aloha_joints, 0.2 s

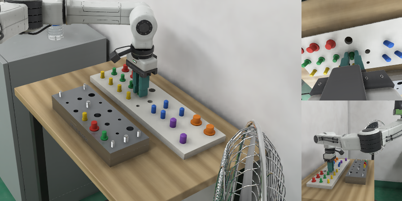R joints -55 77 90 86 -77 -89 -31, 837 80 834, 0 0 -100, 0 -100 0, 19. Torso joints 356. Base. Camera 120 -882 1560, 52 66 -54, 80 -59 5
[-0.959, 1.340, 1.569, 1.497, -1.342, -1.552, -0.541, 0.20, 0.356, 0.000, 0.000, 0.000]

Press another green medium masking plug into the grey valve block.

[-0.959, 1.340, 1.569, 1.497, -1.342, -1.552, -0.541, 0.36, 0.356, 0.000, 0.000, 0.000]
